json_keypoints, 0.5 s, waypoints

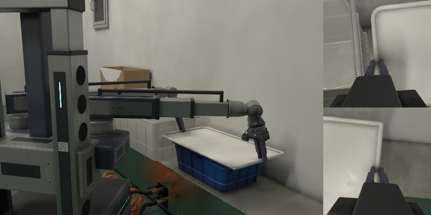R 202 -859 181, 26 -25 -93, -70 -71 -1, 14. L 561 -461 182, 25 -25 -93, -71 -71 0, 14. Camera -1070 -667 641, 96 19 -20, 20 -98 1
{"right": {"points": [170.7, -829.1, 293.3, 214.0, -846.5, 181.4, 189.9, -870.8, 181.1]}, "left": {"points": [530.3, -431.1, 294.0, 548.5, -473.5, 181.9, 572.8, -449.3, 181.9]}}

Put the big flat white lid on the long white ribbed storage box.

{"right": {"points": [170.7, -830.7, 396.1, 208.8, -853.3, 284.2, 194.7, -867.5, 284.1]}, "left": {"points": [531.7, -431.3, 396.9, 555.0, -468.8, 284.9, 569.4, -454.3, 284.9]}}
